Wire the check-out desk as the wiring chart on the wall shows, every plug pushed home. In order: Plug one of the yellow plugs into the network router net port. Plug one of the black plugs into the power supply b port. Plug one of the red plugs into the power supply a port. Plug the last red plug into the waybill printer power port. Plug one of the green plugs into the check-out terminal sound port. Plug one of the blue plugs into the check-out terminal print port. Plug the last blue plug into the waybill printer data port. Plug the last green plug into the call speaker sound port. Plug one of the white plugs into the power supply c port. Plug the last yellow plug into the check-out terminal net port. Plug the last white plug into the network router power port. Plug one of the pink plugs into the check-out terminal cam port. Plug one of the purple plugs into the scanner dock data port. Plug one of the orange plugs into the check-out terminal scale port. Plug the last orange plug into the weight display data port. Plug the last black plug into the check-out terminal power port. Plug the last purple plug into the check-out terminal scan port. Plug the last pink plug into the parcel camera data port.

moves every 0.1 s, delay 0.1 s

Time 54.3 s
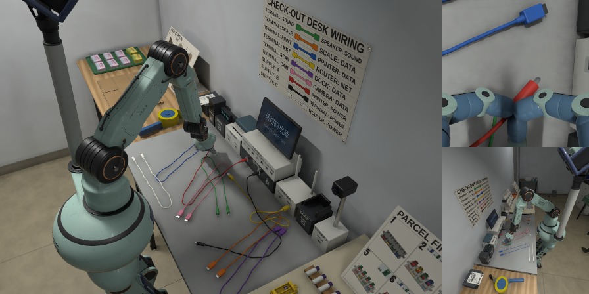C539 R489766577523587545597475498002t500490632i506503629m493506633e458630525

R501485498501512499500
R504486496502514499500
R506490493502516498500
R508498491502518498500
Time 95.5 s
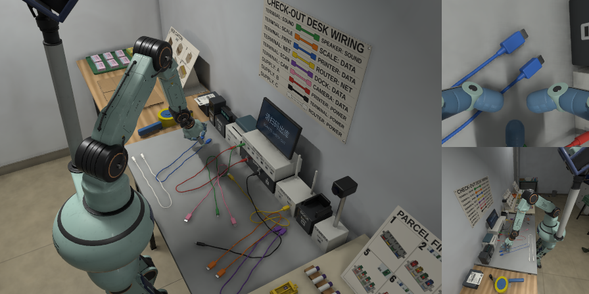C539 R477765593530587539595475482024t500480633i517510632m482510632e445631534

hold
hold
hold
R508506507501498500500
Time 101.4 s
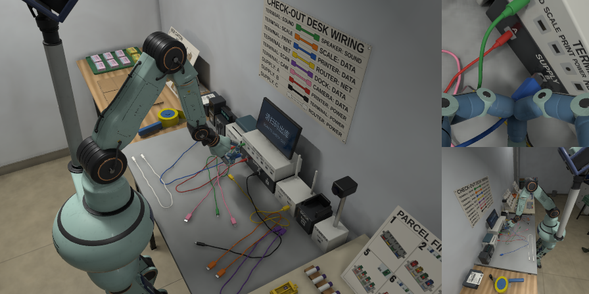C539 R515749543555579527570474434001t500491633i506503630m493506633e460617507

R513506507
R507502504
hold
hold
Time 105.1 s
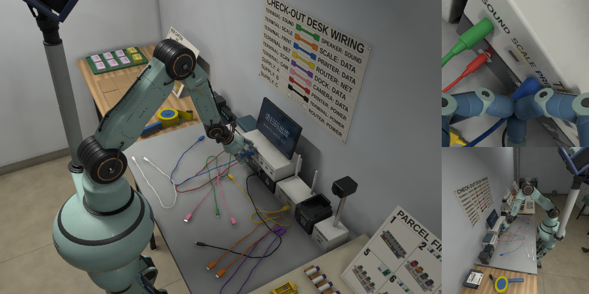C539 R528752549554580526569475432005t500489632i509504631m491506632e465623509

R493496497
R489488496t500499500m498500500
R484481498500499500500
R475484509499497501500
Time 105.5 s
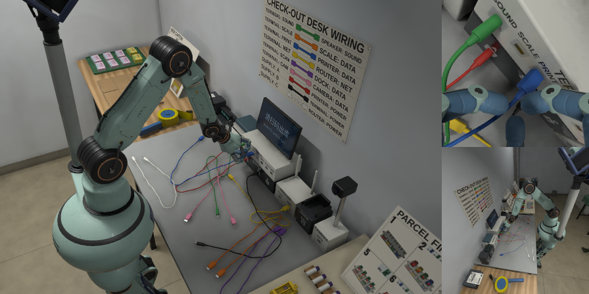C539 R523748548555580526569475433014t500484632i513507633m486508633e463620508

R468493521499494501500t500496500i505503500m496503500
R464498530499492501500
R463501532498491502500m497502500
R463502533498490502500
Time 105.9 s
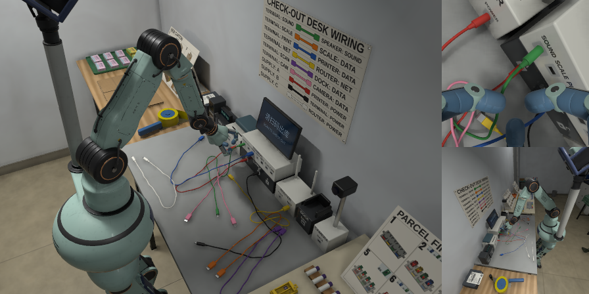C539 R509745558551581530576475440022t500481632i517509633m483510633e454615510

R463501534498489501500t500499500
R462501534498488502500
R462501534497488502500
R463503533497488502500
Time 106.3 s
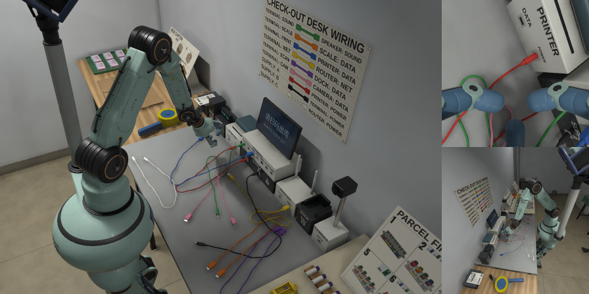C539 R492746573543583535585474454024t500480632i518510633m483510633e447615517

R465506533498488502500
R466512532498489501500
R467516531498490501500
R472520528499492501500
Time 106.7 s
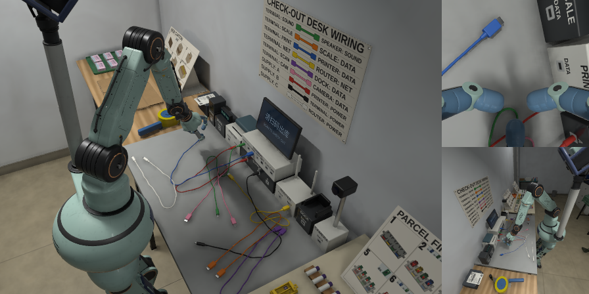C539 R476750587536585538592474471024t500480632i518510633m483510633e440618525

R478523524499493501500
R488524519499495501500
R496522514500496500500
R501518509
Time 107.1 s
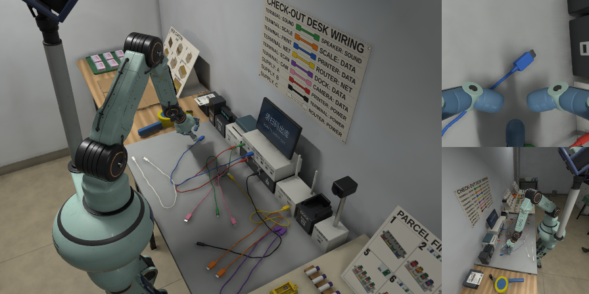C539 R468761597532586539594474480024t500480632i518510633m483510633e438627534

R503514506
R502508503500500501500
hold
hold
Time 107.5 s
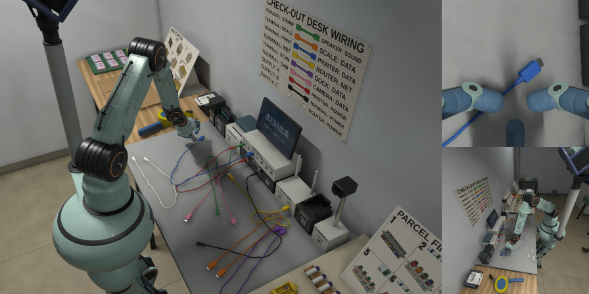C539 R469766599531586540595475481024t500480632i518510633m483510633e439633538

R507507507500498500500
R513514515500497500500
R513518516500497500500
R509517513500498500500
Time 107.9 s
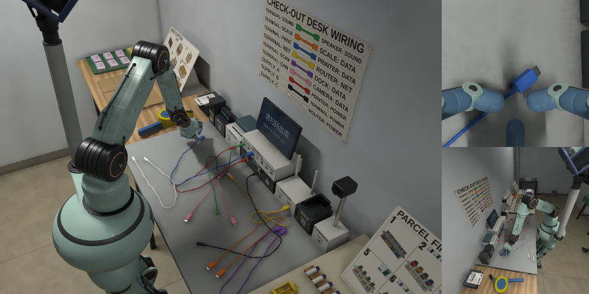C539 R472770603530587540595475484024t500480632i518510633m483510633e441637540

R505515508
R502511503
R501506501
hold
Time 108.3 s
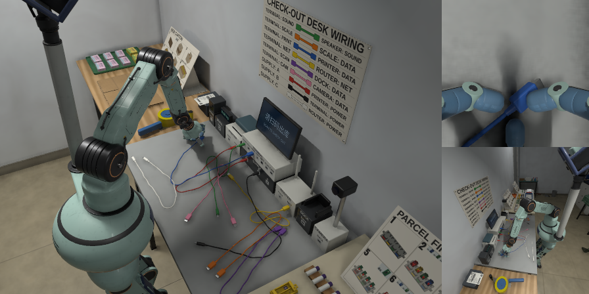C539 R474776606529587541596475485024t500480632i518510633m483510632e444643543

hold
R500502500t500505501i495498500m504498501
R500503500
Rm504497500
R501504500t500504500i495497500m504497500
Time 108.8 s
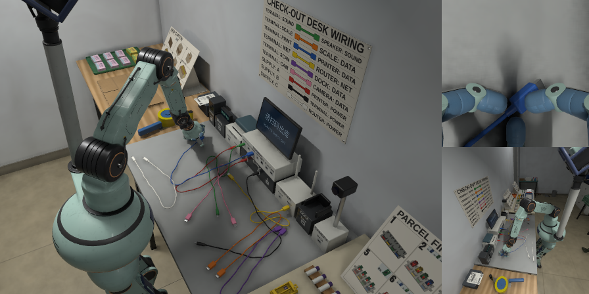C539 R474776606529587541596475485017t500484632i515509633m486509633e444644543

Rt500504500m504497500
Rt500504500i498499500m504497500
Rt500501499i498499499m502499498
Rt500503497i494497496m505497495
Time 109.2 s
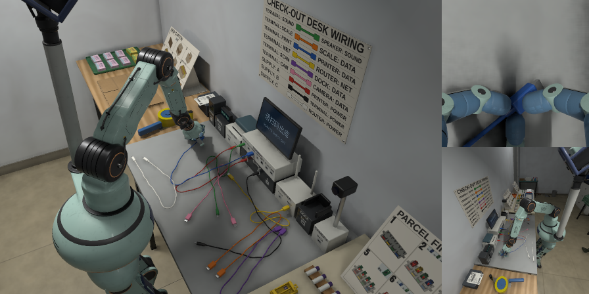C539 R475776606529586541596475485012t500487633i514508633m489507634e444644543

hold
Rm505497497
Ri497498499
hold
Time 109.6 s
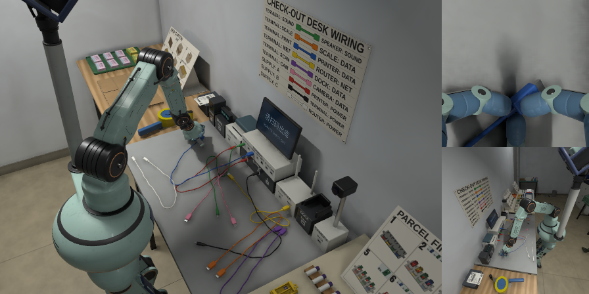C539 R475776606529586541596475485010t500487632i512507630m489507633e444644543

hold
R500502500t500503498i498499501m505496496
R500499500t500504497i497498500m506495495
R500496500
R500492500t500504497i495498498m506495495
R500489500t500504498i497499499m504496497
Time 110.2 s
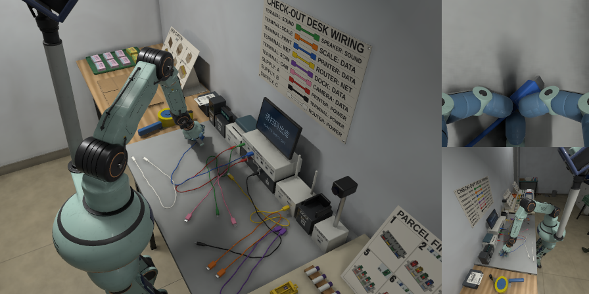C539 R475775606529587541596475485006t500488631i511506631m491505631e444643543

R500487500i497498498m504497497
R500486500t500502500i499499500m503498499
R499488499i500500501m502498499
R499491500
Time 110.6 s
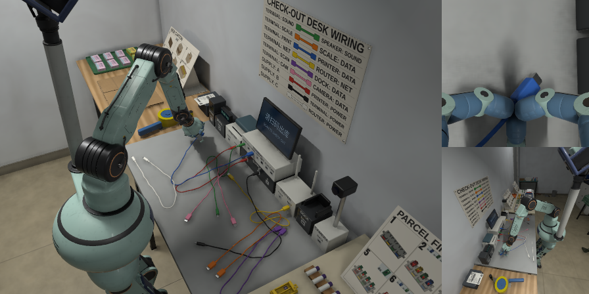C539 R475770606529586541596475485003t500490631i507504629m492505631e443639541

R500496500m503497498
Rt500502499
hold
hold
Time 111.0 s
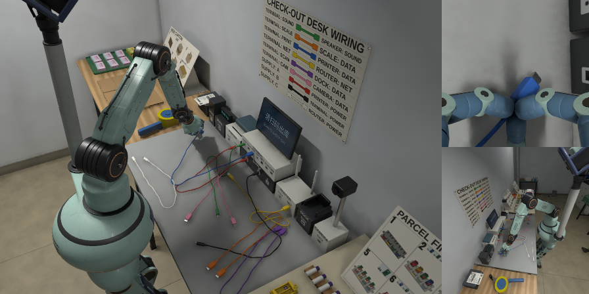C539 R474767606529587541596475485003t500490632i508504630m492505632e442637540

hold
R500492500500501500500
R500484499501503499500
R503478494502507499500
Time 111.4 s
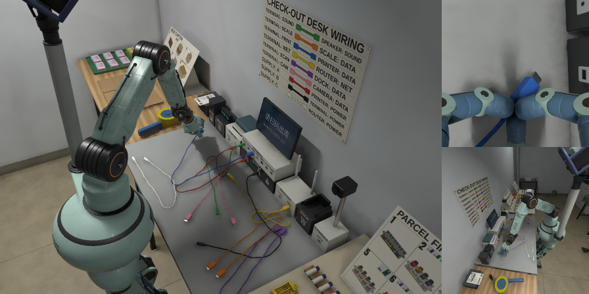C539 R475765606530586541595475484003t500490632i508504630m492505632e442636539

R506476488502511499500
R509479481503514498500
R512484477503516497500t500503499i499499500m504497498
R513495476503516497500i498499499m504496497
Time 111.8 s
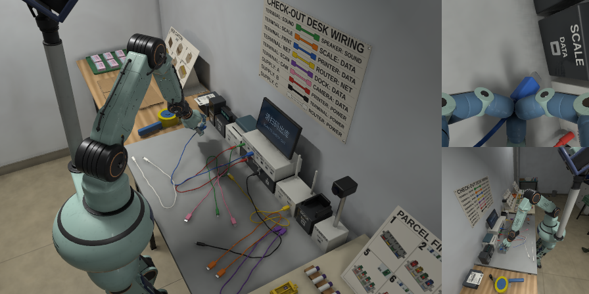C539 R478755600539584538590474466003t500490632i508504630m492505632e440628535

R513505476503516497500t500504498i497498498m506496496
R514514478503516496500t500505497i496498498m507495495
R515520483503516496500i497499499m506495496
R516523492502515497500i496498498m507495495
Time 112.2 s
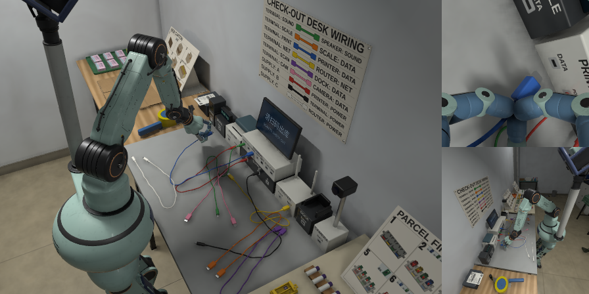C539 R484758590551580531578472444001t500490632i506503630m493506632e441628534

R518523500501512497500i497499498m506495495
R518520505501508498500t500505497i496498498m507494495
R518516508501504499500t500506497i495498497m508494494
R515509508t500507496i495497496m509493493
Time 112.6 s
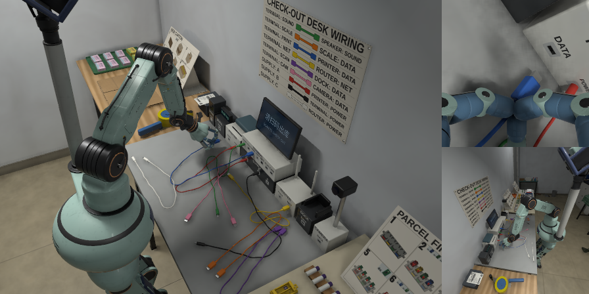C539 R493768590558578524567471432001t500490632i506503630m493506633e444638540

R511504506t500506496i496498497m508494494
R507501504t500505497i496498498
Ri497498498m507494495
R500500500
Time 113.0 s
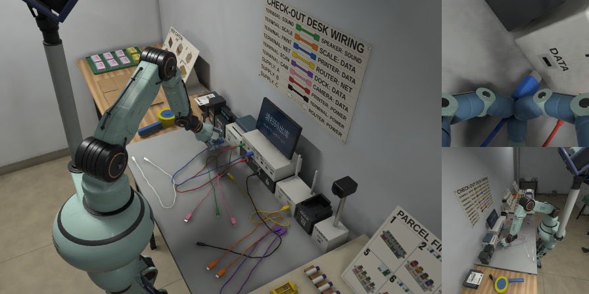C539 R497770592558577524567471432001t500491633i506503630m493506633e447642541

hold
hold
R500500500500501500500
R502500501
R503500503499502500500
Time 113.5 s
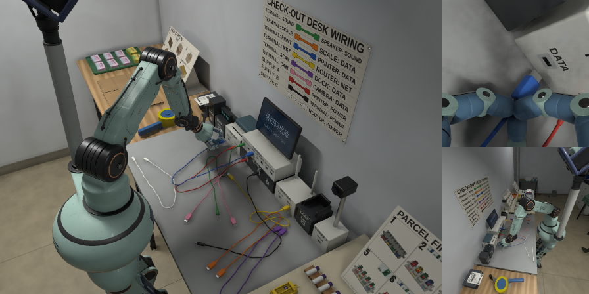C539 R497770592559577524567471431001t500491633i506503630m493506633e447643541

R504501503
R504500503500502500500
R504500502500502500500
R504500503499502500500
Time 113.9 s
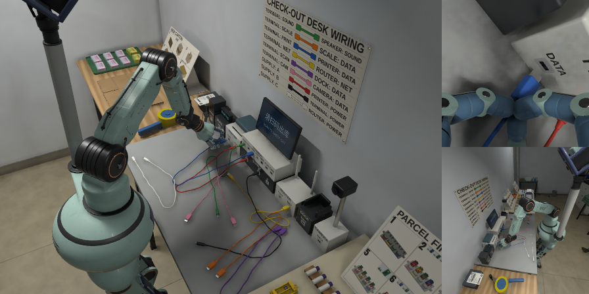C539 R498770593559578522565470430001t500491633i506503630m493506633e447644542

R504500503
R504500503
R505500502
R505500502
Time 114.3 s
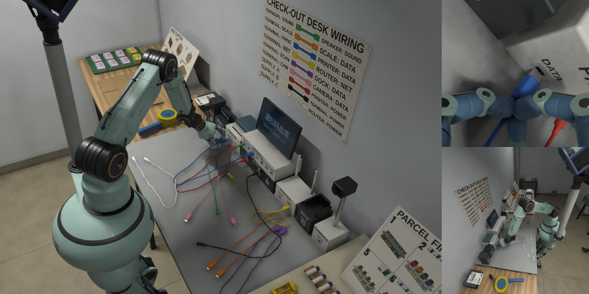C539 R500770594559578520563470429001t500491633i506503630m493506633e447645542

R504500502
R504500503
R505500503t500507496i495498497m508494493
R506500503t500507495i494497496m509493492
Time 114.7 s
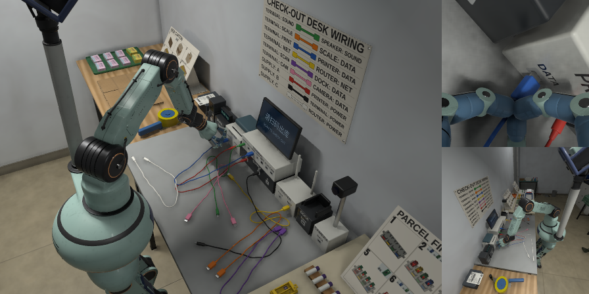C539 R502770595559578520563470429001t500491633i506503630m493506633e448645542

R507499504m510493492
R508500504t500508495
R509500504
R508500504
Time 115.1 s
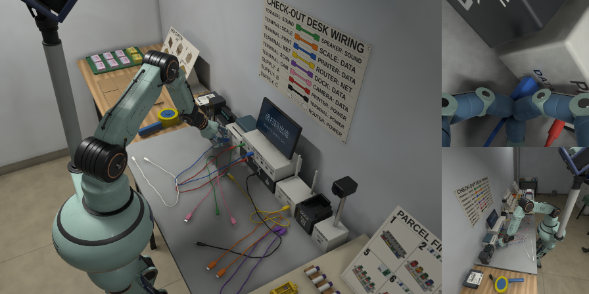C539 R503770596559578520564470429001t500490633i505503630m492505633e449646542

hold
R501501500500500500500
hold
R501501501
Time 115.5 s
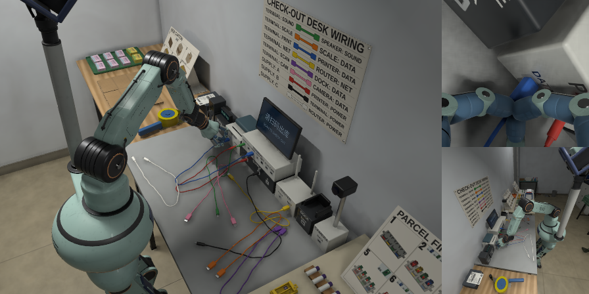C539 R503769596559578520564470429001t500490633i505503630m492505633e449646542

hold
hold
hold
R500500500500500499500
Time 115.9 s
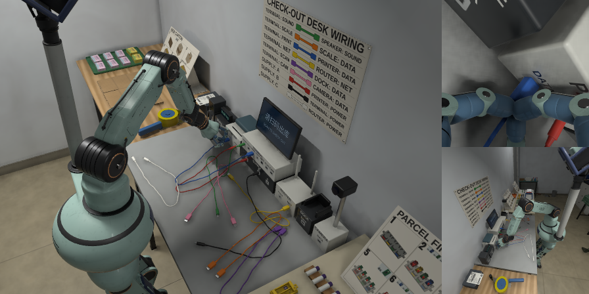C539 R503770596559578520564470429001t500491633i505503630m492505633e449646542

R499500499t500504496i498499498m506496494
R497500498t500498499i504502501m500499498
R496500498t500495499i507504502m495502499
R495499497t500494500i507504502m494502500
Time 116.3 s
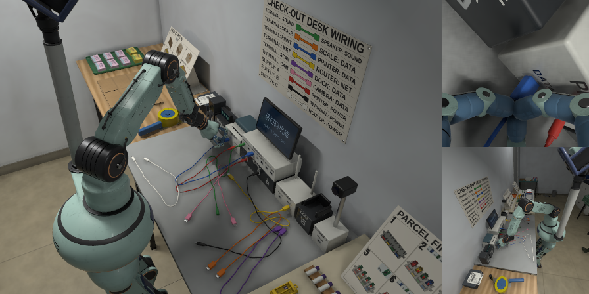C539 R503770595560578520563470429001t500490632i506503630m493506633e448646542

R493496497m494502501
R491487494500502500500t500499501m497501501
R489477489500505500500m499500500
R490471480500510501500
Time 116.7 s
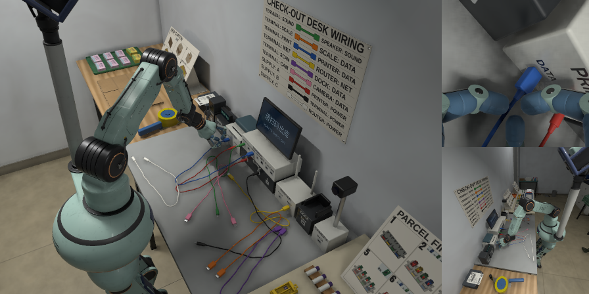C539 R500767594560578519563470428014t500485633i513507632m487507633e446642541

R493470472500515502500t500495500i504503500m496503500
R496473469499518502500
R499477469499519501500m497502500
R500482469499520501500
